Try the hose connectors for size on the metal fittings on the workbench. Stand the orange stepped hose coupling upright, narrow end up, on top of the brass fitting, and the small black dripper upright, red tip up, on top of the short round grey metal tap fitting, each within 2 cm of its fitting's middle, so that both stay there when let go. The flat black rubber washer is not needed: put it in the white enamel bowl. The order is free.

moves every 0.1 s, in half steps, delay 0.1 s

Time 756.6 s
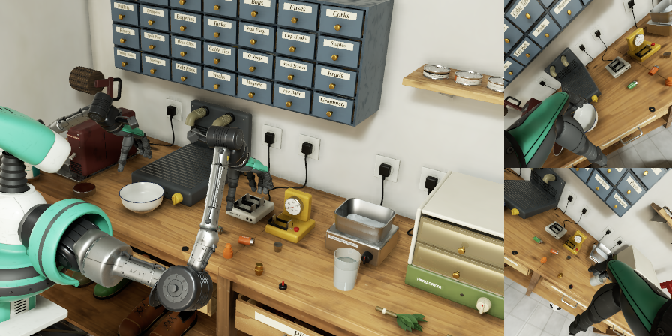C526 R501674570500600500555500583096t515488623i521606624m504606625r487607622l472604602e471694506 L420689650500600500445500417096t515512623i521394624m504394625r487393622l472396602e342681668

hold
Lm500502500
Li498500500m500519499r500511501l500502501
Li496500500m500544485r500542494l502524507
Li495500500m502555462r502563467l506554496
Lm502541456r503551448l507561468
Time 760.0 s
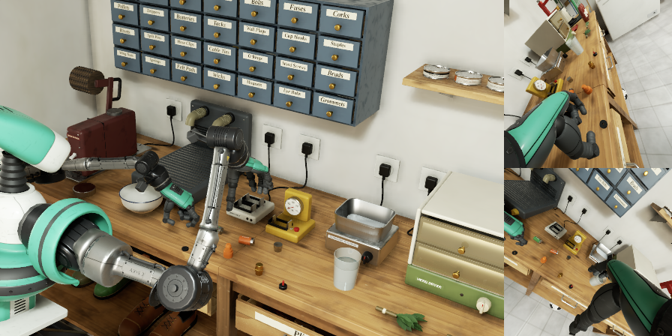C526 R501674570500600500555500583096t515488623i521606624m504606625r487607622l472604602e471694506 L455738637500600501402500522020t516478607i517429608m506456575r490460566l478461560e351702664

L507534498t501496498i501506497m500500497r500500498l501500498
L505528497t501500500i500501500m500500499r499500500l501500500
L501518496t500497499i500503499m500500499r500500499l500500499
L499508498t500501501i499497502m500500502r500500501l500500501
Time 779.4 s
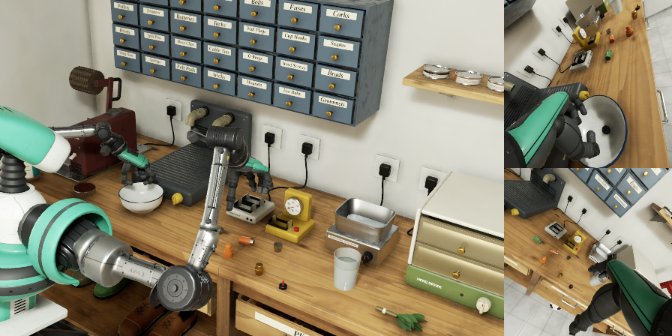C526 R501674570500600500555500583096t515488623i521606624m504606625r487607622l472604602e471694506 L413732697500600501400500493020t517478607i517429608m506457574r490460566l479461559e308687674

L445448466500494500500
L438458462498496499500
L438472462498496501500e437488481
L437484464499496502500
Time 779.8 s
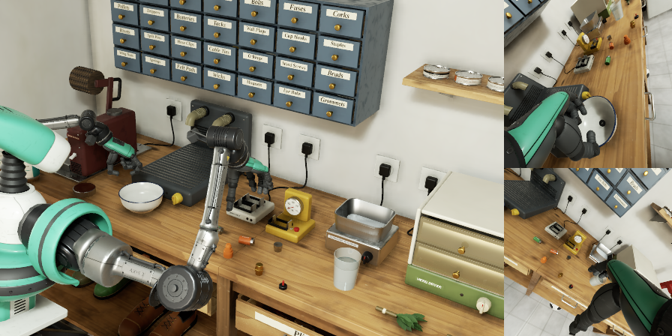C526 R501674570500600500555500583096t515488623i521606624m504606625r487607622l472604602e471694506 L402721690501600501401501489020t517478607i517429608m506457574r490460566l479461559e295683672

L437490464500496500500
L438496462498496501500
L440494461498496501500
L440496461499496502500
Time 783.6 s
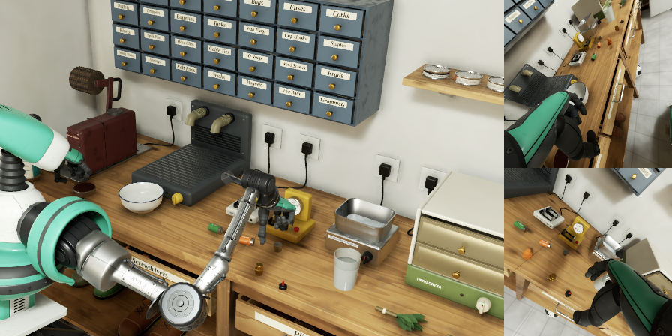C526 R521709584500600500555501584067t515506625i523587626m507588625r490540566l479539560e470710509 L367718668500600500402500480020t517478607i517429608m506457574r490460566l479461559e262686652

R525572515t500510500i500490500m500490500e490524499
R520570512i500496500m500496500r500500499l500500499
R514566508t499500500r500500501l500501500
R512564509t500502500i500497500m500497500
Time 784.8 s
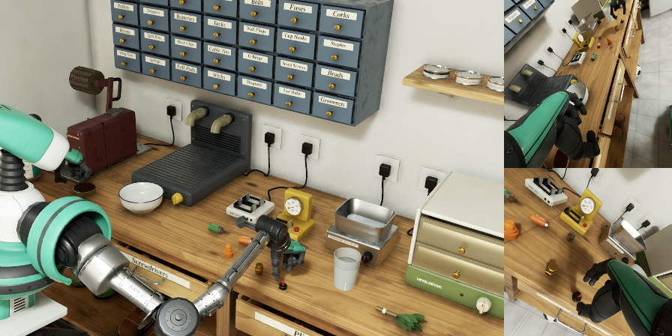C526 R530742590500600500555500583041t515519624i524575625m507575625r490540566l478539559e465722511 L367718668500600500402500480020t517478607i517429608m506457574r490460566l479461559e262686652

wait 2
R501506498
R502512499t500501500i500499500m500498500
R502518499t500506499i500498500r500500499
R503522497t500502500r501500500
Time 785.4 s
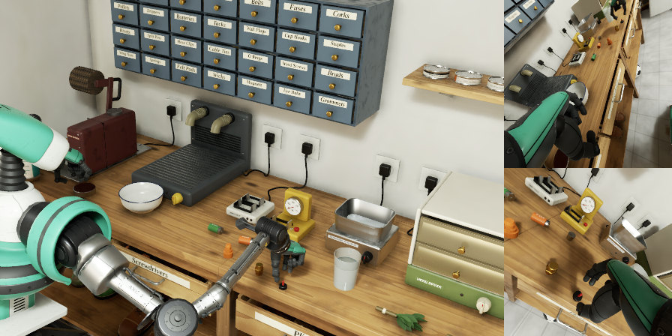C526 R530743590500600500555500584041t515519624i524575625m507575625r490540566l478539559e465722511 L367718668500600500402500480020t517478607i517429608m506457574r490460566l479461559e262686652

R501522496t500504500r500500499
R501522498t500507499i499496499m500497499r500500498l501500498
R500518500t500501500i500499500m500499500r499500500l501500500
R502516501t500498500r500500501
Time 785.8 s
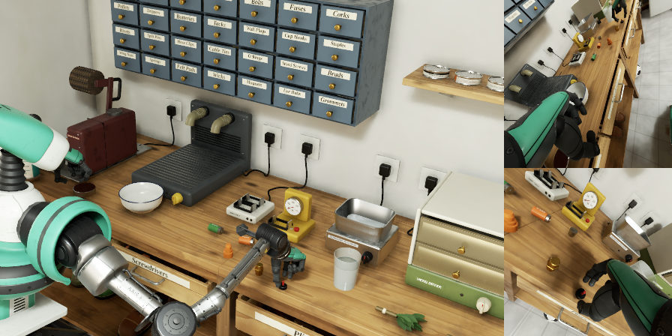C526 R530748590500600500555500583033t515524624i524572625m507573625r490540565l478539559e464724511 L367718668500600500402500480020t517478607i517429608m506457574r490460566l479461559e262686652

hold
R500502500
hold
hold
R500500500
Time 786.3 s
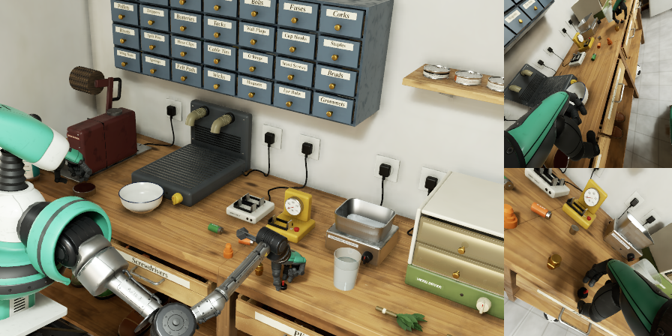C526 R530750590500600500555500583035t515522624i524572625m507572625r490540566l479539559e463725511 L367718668500600500402500480020t517478607i517429608m506457574r490460566l479461559e262686652

R500502500
R500504500
R500504500
R500504500
R500504500
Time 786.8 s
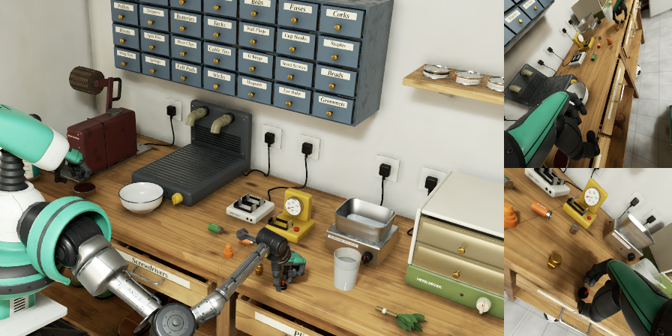C526 R530751590500600500555500583035t515522624i524572625m507572625r490540566l479539559e463725511 L367718668500600500402500480020t517478607i517429608m506457574r490460566l479461559e262686652

R500504500
R500504500
hold
hold
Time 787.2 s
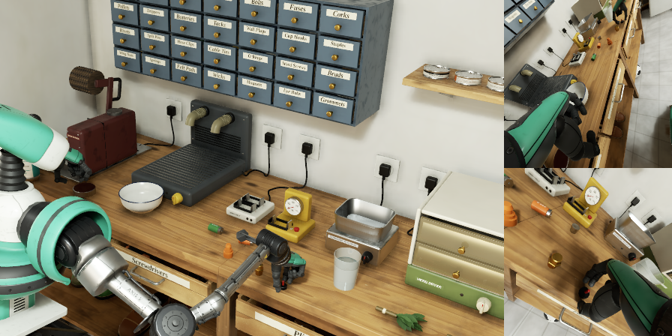C526 R531752590500600500555500583035t515522624i524572625m507572625r490540566l479539559e463726511 L367718668500600500402500480020t517478607i517429608m506457574r490460566l479461559e262686652

hold
R501502498
hold
R501502498
R500500500
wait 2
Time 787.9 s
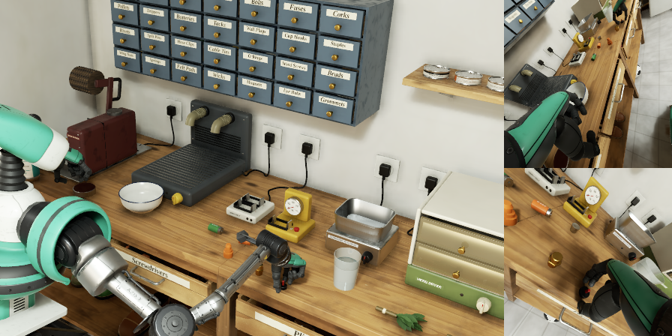C526 R531753590500600500555500583035t515522624i524572625m507572625r490540566l479539559e463726511 L367718668500600500402500480020t517478607i517429608m506457574r490460566l479461559e262686652

hold
Ri500499500
hold
Rt500504500i500495500m500496500
hold
Ri500495500m500496500
R498500499t500503500i500495500m500496500
Rt500503500i500495500m500496500
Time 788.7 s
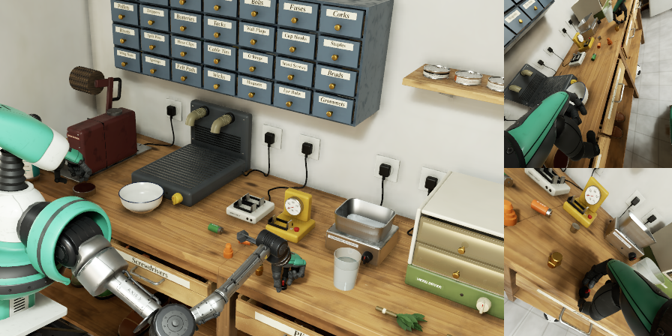C526 R531753590500600500555500583027t515526624i524568625m507568625r490540566l479539559e463726511 L367718668500600500402500480020t517478607i517429608m506457574r490460566l479461559e262686652

Rt500503500i500495500m500496500
Rt500503500i500495500m500496500
Rt500504500i500494500m500496500
Rt500499500i500498500m500501500
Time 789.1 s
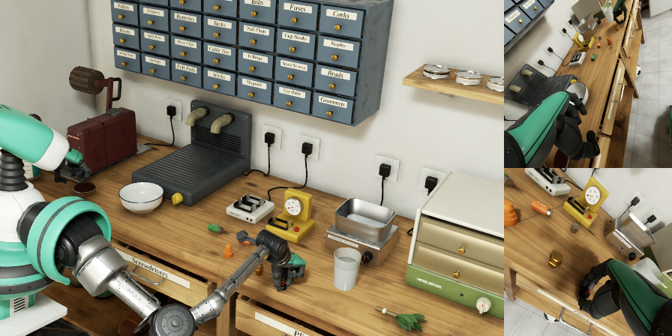C526 R530752590500600500555500583020t515528624i524563626m507564625r490540566l479539559e463726511 L367718668500600500402500480020t517478607i517429608m506457574r490460566l479461559e262686652

Rt500504499i499498499m500499499r500500499
Rt500506498r500500497l500500498
Rt500508499i499497499m500497500
Rt501505499r500500497l500500497
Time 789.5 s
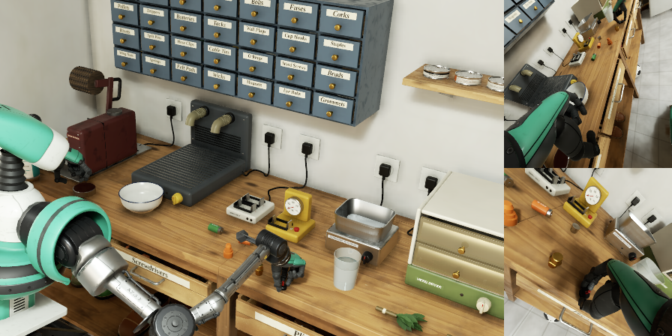C526 R530752590500600500555500583019t515529624i524561626m507563625r490540565l479539559e463726511 L367718668500600500402500480020t517478607i517429608m506457574r490460566l479461559e262686652

Rt501504499r500500497
Rr500501498l500501498
hold
hold
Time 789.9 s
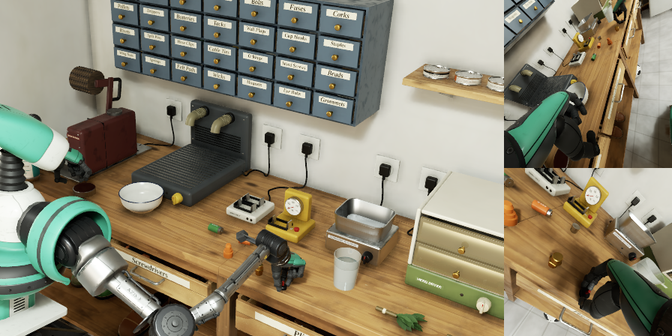C526 R530752590500600500555500583018t515529624i524561626m507563625r490540561l478540555e463726511 L367718668500600500402500480020t517478607i517429608m506457574r490460566l479461559e262686652

R500498500
R500494500
R501488498
R501482498
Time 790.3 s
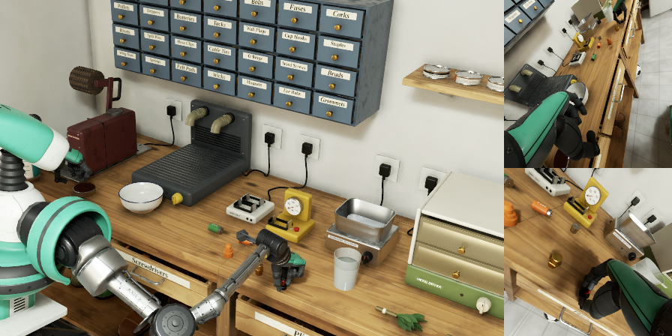C526 R530752590500600500555500583018t515529624i524561626m507563626r490541561l478540555e463726511 L367718668500600500402500480020t517478607i517429608m506457574r490460566l479461559e262686652

R499478502
R499478504
R499478504
R500476506
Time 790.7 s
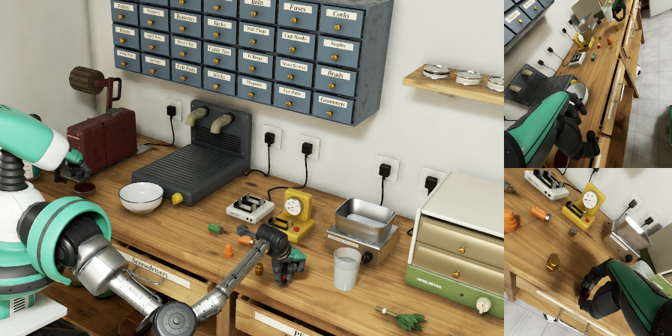C526 R530747590500600500555500583018t515529624i524561626m507563626r490541561l478540555e464724511 L367718668500600500402500480020t517478607i517429608m506457574r490460566l479461559e262686652

R501472513
R500472516
R497474524
R497480532
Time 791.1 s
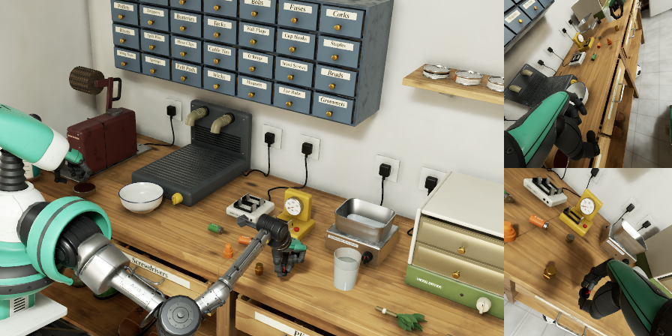C526 R530742593500600500555500583018t515529624i524561626m507563626r490541561l478540555e466721512 L367718668500600500402500480020t517478607i517429608m506457574r490460566l479461559e262686652

R500482539
R497484547
R495486555
R496488561
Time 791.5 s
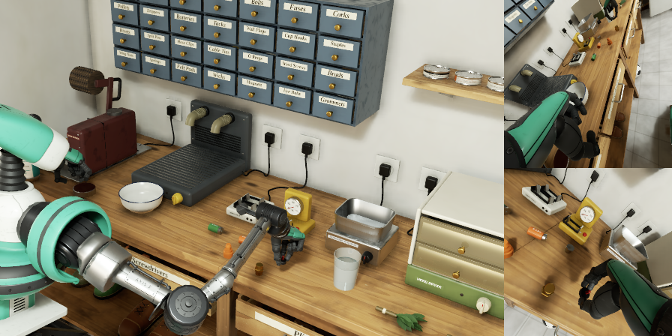C526 R530738603500600499555500584018t515529624i524561626m507563626r490541561l478540555e470719518 L367718668500600500402500480020t517478607i517429608m506457574r490460566l479461559e262686652

R498492562
R498498560
R498500560
R498500560
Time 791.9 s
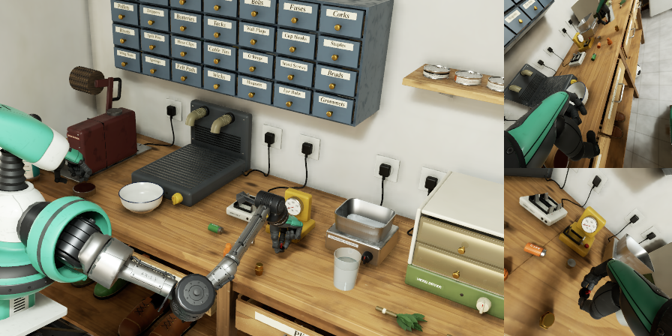C526 R529737616500600499555501584018t515529624i524561626m507563626r490541561l478540555e472719530 L367718668500600500402500480020t517478607i517429608m506457574r490460566l479461559e262686652

R499500558
R500502554
R499504549
R496506545
